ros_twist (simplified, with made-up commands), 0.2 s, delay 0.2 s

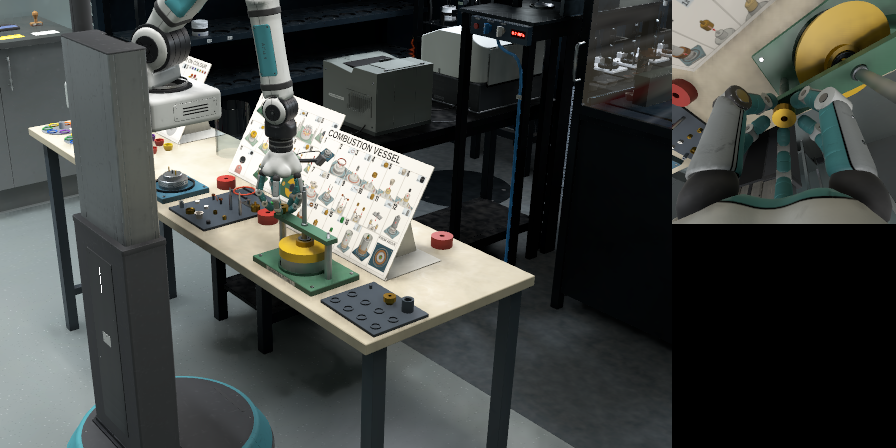R 211 -297 994, 0 1 -100, -100 -7 0, 37, tips 0 -26 146, 25 -9 147, 16 21 146, -16 21 146, -25 -8 146. Base. Camera -1011 -2031 1855, 58 72 -40, 78 -63 1

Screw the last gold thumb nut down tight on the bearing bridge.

twist: {linear: {x: 0.001, y: -0.003, z: 0.080}, angular: {x: 0.00, y: 0.00, z: 0.00}}
gripper: {position: 0.045}
thumb: {thumb_x: 0.000, thumb_y: 0.000, thumb_z: 0.000}
index: {index_x: 0.000, index_y: 0.000, index_z: 0.000}
middle: {middle_x: 0.000, middle_y: 0.000, middle_z: 0.000}
ring: {ring_x: 0.000, ring_y: 0.000, ring_z: 0.000}
little: {little_x: 0.000, little_y: 0.000, little_z: 0.000}
cmd_vel: {linear: {x: 0.000, y: 0.000}, angular: {z: 0.00}}
